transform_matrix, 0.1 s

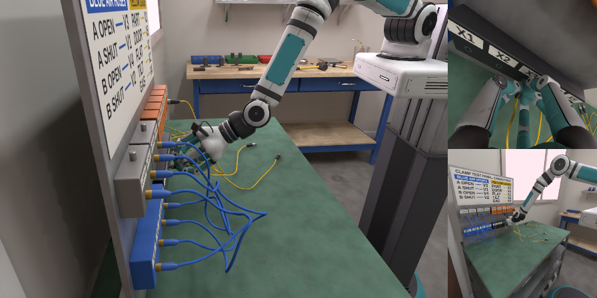R 766 309 131, 83 6 -55, -11 -96 -27, 3, tips 0 -8 141, 8 -3 140, 4 6 139, -4 13 143, -11 -9 143. Base. Camera 638 1001 520, 1 -90 -45, -100 -1 1
matrix: 0.540 -0.109 0.834 0.766 -0.287 -0.956 0.061 0.309 0.791 -0.273 -0.548 0.131; gripper: 0.003; thumb: 0.000 -0.008 0.141; index: 0.008 -0.003 0.140; middle: 0.004 0.006 0.139; ring: -0.004 0.013 0.143; little: -0.011 -0.009 0.143
base: 0.000 0.000 0.000

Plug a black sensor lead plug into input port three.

matrix: 0.535 -0.109 0.838 0.767 -0.288 -0.956 0.059 0.308 0.794 -0.273 -0.543 0.135; gripper: 0.002; thumb: 0.000 0.001 0.135; index: -0.008 0.002 0.129; middle: -0.004 -0.006 0.129; ring: 0.007 -0.008 0.127; little: 0.008 0.002 0.129
